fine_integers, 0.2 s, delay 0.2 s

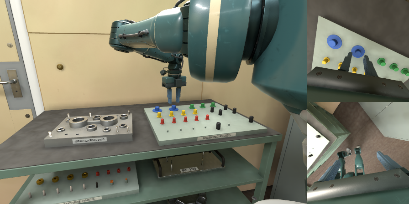R 341 -187 248, 0 0 -100, 0 -100 0, 110. L 493 383 66, 0 0 -100, 68 -73 0, 35. Base. Camera -270 210 292, 90 33 -29, 34 -94 -1
34072,-18715,24837,-31408,11,6,11000,49262,38345,6612,29175,11546,6,3474,0,0,0

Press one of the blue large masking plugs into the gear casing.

34073,-18701,24841,-31409,15,6,11000,49330,38353,3512,29188,11532,-11,0,7,-3,-1
